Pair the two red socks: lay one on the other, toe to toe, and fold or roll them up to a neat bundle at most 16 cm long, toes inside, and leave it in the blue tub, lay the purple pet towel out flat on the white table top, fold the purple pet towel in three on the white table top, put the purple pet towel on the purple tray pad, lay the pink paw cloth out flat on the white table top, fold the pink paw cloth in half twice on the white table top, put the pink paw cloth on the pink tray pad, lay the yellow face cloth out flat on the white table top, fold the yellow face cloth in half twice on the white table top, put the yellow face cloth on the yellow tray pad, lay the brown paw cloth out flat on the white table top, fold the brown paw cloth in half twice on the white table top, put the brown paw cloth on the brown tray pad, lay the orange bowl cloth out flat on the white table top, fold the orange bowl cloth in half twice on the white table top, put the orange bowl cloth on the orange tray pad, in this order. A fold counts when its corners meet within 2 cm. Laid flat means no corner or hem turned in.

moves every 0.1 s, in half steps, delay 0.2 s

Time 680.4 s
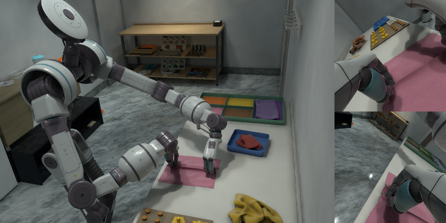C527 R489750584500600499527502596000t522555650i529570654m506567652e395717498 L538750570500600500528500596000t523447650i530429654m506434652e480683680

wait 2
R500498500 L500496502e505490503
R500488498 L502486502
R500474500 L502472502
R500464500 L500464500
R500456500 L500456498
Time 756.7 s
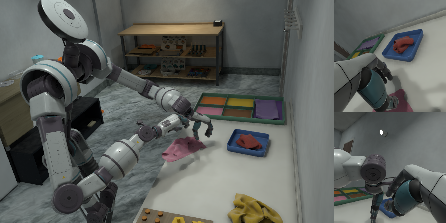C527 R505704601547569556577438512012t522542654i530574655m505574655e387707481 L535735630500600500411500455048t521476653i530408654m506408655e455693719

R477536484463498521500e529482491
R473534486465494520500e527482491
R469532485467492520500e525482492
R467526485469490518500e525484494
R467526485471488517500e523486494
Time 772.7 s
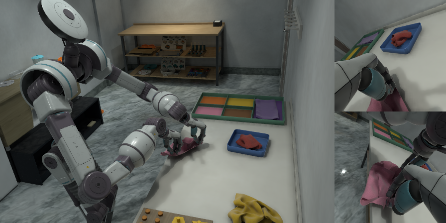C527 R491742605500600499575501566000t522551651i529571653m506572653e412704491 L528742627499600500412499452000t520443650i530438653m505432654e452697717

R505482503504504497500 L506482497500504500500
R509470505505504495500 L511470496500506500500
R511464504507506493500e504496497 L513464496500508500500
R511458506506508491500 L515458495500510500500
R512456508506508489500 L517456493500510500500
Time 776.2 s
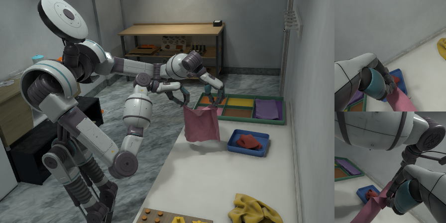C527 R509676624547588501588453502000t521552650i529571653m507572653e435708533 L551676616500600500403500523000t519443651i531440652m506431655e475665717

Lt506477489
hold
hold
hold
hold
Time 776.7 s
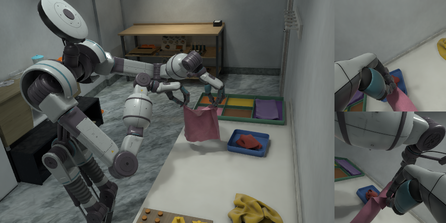C527 R509676624547588501588453502000t521552650i529571653m507572653e435708533 L551676616500600500403500523000t519443651i531440652m506431654e475665717

hold
hold
hold
hold
hold
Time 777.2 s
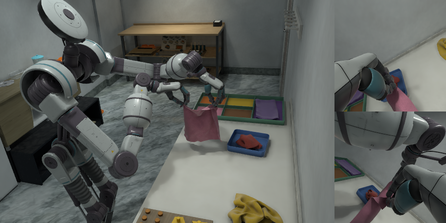C527 R509676624547588501588453502000t521552650i529571653m507572653e435708533 L551676616500600500403500523000t519443651i531440652m506431654e475665717

hold
hold
hold
hold
hold
hold
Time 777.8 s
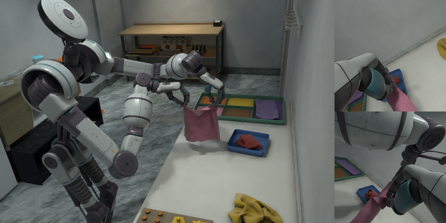C527 R509676624547588501588453502000t521552650i529571653m507572653e435708533 L551676616500600500403500523000t519443651i531440652m506431654e475665717

hold
hold
hold
hold
hold
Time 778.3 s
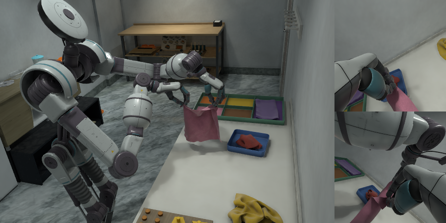C527 R509676624547588501588453502000t521552650i529571653m507572653e435708533 L551676616500600500403500523000t519443651i531440652m506431654e475665717

hold
hold
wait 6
R501512504 L500512502
R499524508500502500500 L499524504
R499538508 L499536506502502500500
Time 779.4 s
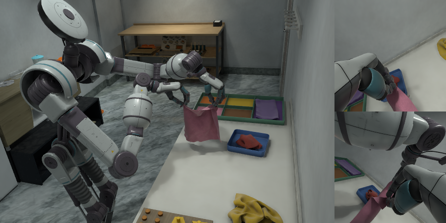C527 R509677624547588501588453502000t521552650i529571653m507572653e435709533 L551677616500600500403500523000t519443651i531440652m506431654e475665717

R499540506500502500500 L499538504
R495540495e479514485 L495540495500502500500
R493536483500502502500 L491538481500504500500
R488534468501502504500 L488532464500504500500
R486528456501502504500e468508459 L485528452
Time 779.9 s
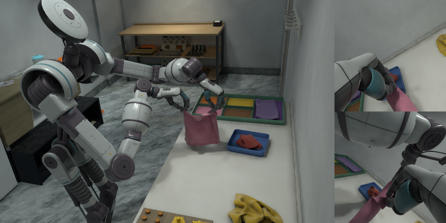C527 R508687624546589500589454500000t521552650i529571653m507572653e430713531 L550687616500600500403500525000t519443651i531440652m506431654e472670718

R485528452501502504500 L485530448500502500500
R488530453501502504500 L485530450e509514470
R488530457501502504500 L486532456
R491530459499502504500 L486530458500502500500
R489532459499502504500e466500457 L488532457
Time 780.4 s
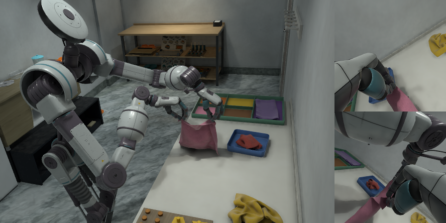C527 R505695612543590500590457498000t521552650i529571653m507572653e421715520 L546695603500600500404500527000t519443651i531440652m506431654e474675710

R489532459 L488532455
R488532457500502502500 L488532455
R489534459501502504500 L486536456500502500500
R491532461501502504500 L487534460
R491534461501502504500e469496461 L487534462
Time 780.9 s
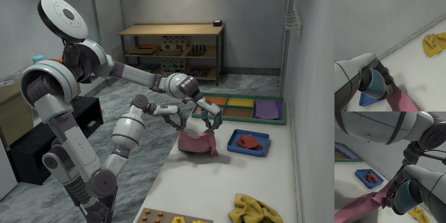C527 R502703601540591499591460497000t521552650i529571653m507572653e411716509 L543703592500600501404499528000t519443651i531440652m506431654e475680702

R491538461501502506500 L487536462
R491538463 L487538460500502500500
R490536463501500504500 L489536459
R490536463499502504500 L489538461e498514476
R490536463499502506500 L489536461498502498500
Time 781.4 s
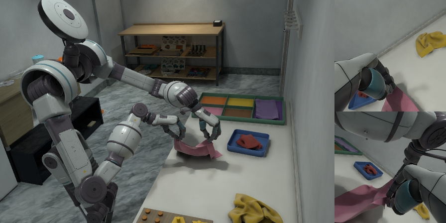C527 R499713592537593499593463496000t521552650i529571653m507572653e401715499 L540713581499600501404499529000t519443651i531440652m506431654e474685694

R490536463 L491536463
R490538463501500504500 L490538463
R488540464501502506500e467488465 L487538462
R489536461 L489536461500502500500
R491536463501500504500 L489538461
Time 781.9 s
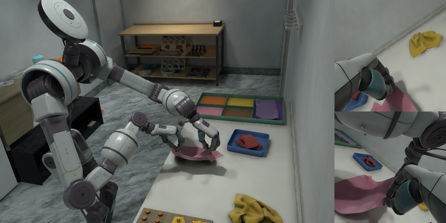C527 R496723582532595498594468494000t521552650i529571653m507572653e392713491 L537723571500600500405500530000t519443651i531440652m506431654e473690687

R490540463501500506500 L489540461
R490538463501502506500 L487538460
R487536462501502504500 L489534461
R487534462501500504500 L489536461500502500500e498510468
R487532460501500504500 L489534459
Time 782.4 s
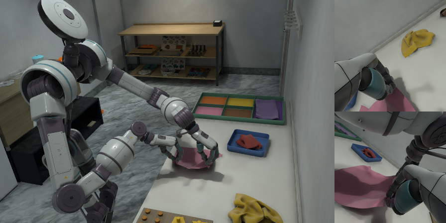C527 R493733572528596498596472493000t521552650i529571653m507572653e383710484 L534732561499600500405499531000t519443651i531440652m506431654e472694678

R486534458499500506500e474478468 L488534457
R488534457 L488534457
R488532457501500504500 L488532455500500498500
R487530458501500506500 L488532455
R485526458 L486528456
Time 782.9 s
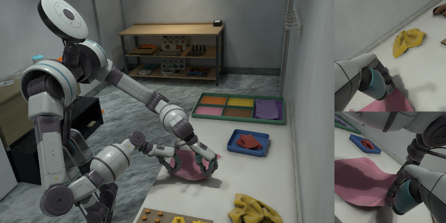C527 R490741562525597498597475494000t521552650i529571653m507572653e377706477 L532741551499600500405499531000t519443651i531440652m506431654e471697670

R486524458501500504500e476472470 L488526457e497506462
R487522460 L491522459
R490516467 L492516465
R490512475500502502500 L494510477
R496504487 L496504487
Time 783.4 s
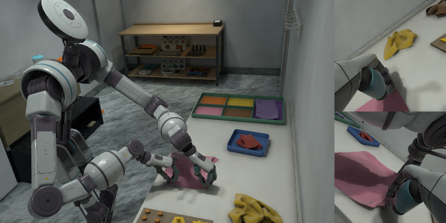C527 R486748551522598499597478493000t521552650i529571653m507572653e369699468 L529748539500600500405500531000t519443651i531440652m506431654e469699658

hold
hold
hold
hold
R502502500 L505504505501500506500
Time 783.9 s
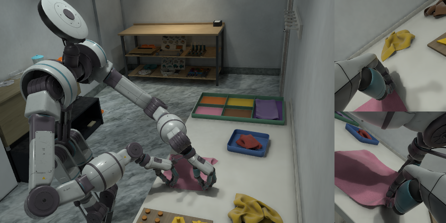C527 R486748549521598499598479493000t521552650i529571653m507572653e368698468 L528748537500600500405500531000t519443651i531440652m506431654e469699656

R504504501t503520492i500485494m500492497 L508508509504500511500t506478489
R504506501t502515495i500488496m500494498 L507508507504500513500t505485493i499507496m500508496
R502506500t502512496i500490497m500495498 L502506502504500513500t504499500i499499500m500504499
R498502498t502507498i500493498m500497499 Lt503512502i500489502m500497500
R494498499t501498501i501498500m500499500 L501500496501500504500t503510503i499491503m500499501
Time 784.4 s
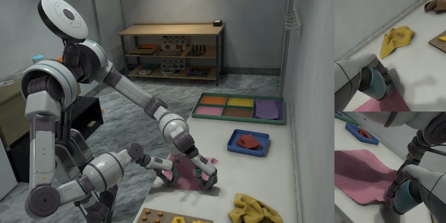C527 R486749549521598499598479493000t521551651i529571654m506572654e368699468 L529750539491600503405491531000t519444651i531439652m506431654e470698655

R492498499t500488502i501506501m499505501 L503500495t504514503i500490502m500496500
R492498499t500490502i501503501m499502501 L506498497t501507502i499496501
R492500499t500489501i500507500m500505500 L506500497t500506500i500493500m500494500
R492500499t500497501i500501500m500501500 L506500497t499499499i500496500m500499500
R490500500t500495500i500504500m500504500 L508500497t500502499i500493500m500497500
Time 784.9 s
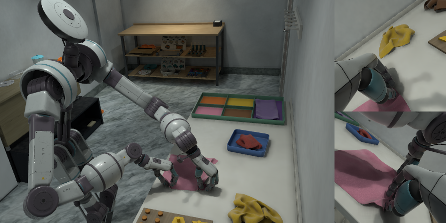C527 R484749549521598499597479493014t521541653i530575655m506576655e367698467 L529750538490599503406489531010t522458654i530429655m506427654e470698653

R490500500i500502500m500501500 L508500497t500501500m500499500
R490500502t500492500i500505500m500505500 L507500495t500505500i500492500m500495500
R492498501t500495501i500501500m500501500 L505500495t500502500i500495500m500498500
R492498501t500492501i500504500m500504500 L506500497t500505500i500492500m500495500
R492500499t500489500i500506500m500506500 L506500497t500507500i500490500m500493500
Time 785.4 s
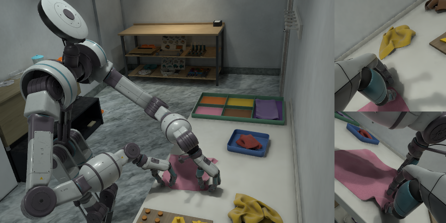C527 R482749549521598499598479493025t522535653i530580654m506580655e365698467 L531749537490599503406489531020t521461653i530420654m506423654e470697652

R494500499t500486500i500509500m500509500 L506500497t500510500i500487500m500490500
R496502499t500485499i500509500m500509500 L504500497t500511500i500485499m500489500
Rt500488499 L502500498i500488500
R498504500
Rt500494500 Li500497501
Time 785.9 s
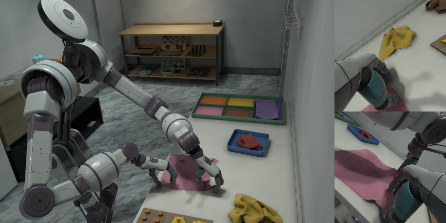C527 R481748549521598499598479493048t522522652i530590654m506591655e364697466 L532749536490599503406489531046t521473653i530403653m506410654e471696651

Rt499497501 Li500500501
R500500500e505494495 L500500500i500501501
R500488500t500499502 L500488500i500503500
R502474500500498500500t500500501 L500472500i500504500e511486504
R502458500500496500500t500504501 L502456500500504498500i500505500
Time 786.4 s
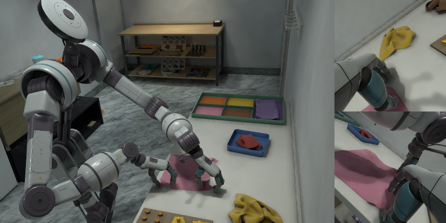C527 R480747549521598499598479493053t521518653i530591654m506591655e365696466 L532748536490599503406489531049t521475653i530403655m506409654e471696651

R500454500498492502500t500503500 L503452506500508498500t500499500i500501500m500501500
R498460500499484504500t500505500 L508456523497518496500i500503500
R500466500499474506500t500505499i500497500m500498500 L519458541497524492500t500498500i500501500
R498474500499470506500t500502500i500499500m500499500 L527464560497528492500t501491499i500506500m500502500
R498476502501470506500t500503500i500499500m500499500 L531470572495530493500t500499500i500502500m500501500e512480591
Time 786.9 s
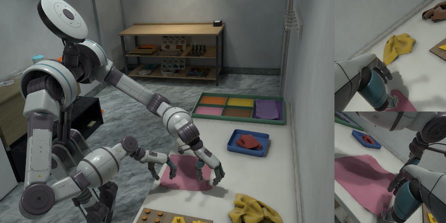C527 R480737549518598500598482504047t521524653i530591654m506591655e368689460 L534737540494600503409494542045t521474653i530408654m506410654e475692659

R500476502501472506500t500501500i500501500 L527476574495530495500
R502476502501470508500 L521480573495530495500i500501500
R503478504499468506500 L516486570498530498500i500501500
R505478505499468506500 L516490570498532500500
R508480511499468506500 L516492570498532502500t500498500i500501500e503468573
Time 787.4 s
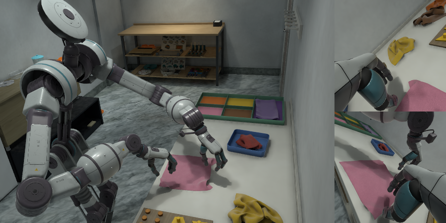C527 R480731550513599503594487531044t521526653i530590654m506590655e372677453 L540731559501600501424500565042t521473653i530411654m506411654e476687681

R511480514499468506500 L515496573498532502500t500494499i500503499m500501500
R511482516499468504500 L514496571500530502500t500499500i500501500m500499500
R511486516499472504500 L513498565500528502500t500501500m500501500
R511488514499478504500 L513498551500524502500
R508492511501484504500 L509498537498516502500
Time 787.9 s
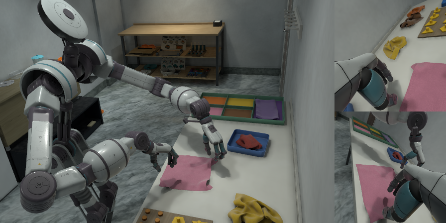C527 R482726554508600504582491556044t521526653i530590654m506590655e380671451 L544729577501600501445500584039t521471653i530412654m506411654e476680698

R505496505500490502500 L503500520498508502500
hold
L500500500
hold
hold
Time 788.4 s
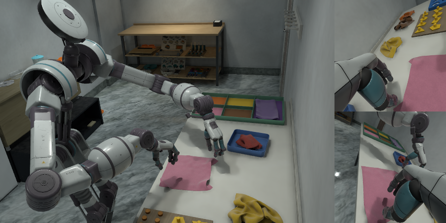C527 R483725555506600504577493563044t521526653i530590654m506590655e383670452 L545729581500600500452500588040t521472653i530412654m506412654e475679702

hold
L507506505498500498500
L512514510493500495500
L517524517488500492500
L520530521484500491500
L520534521480500491500
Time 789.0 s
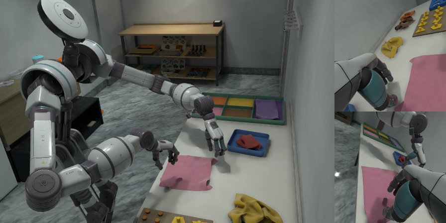C527 R483725555506600504577493563044t521526653i530590654m506590655e383670452 L546730582501600498452503588040t521472653i530412654m506412654e474680703

L517538517480500489500
L513542514480500487500
L508544511480500489500
L503542506487500494500
L500536502495500497500
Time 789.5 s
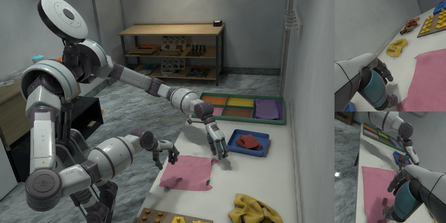C527 R483725555506600504577493563044t521526653i530590654m506590655e383670452 L552740586511597480453523585040t521472653i530412654m506412654e465688710

L500530498e498506498
L500524498
L500514500
hold
hold
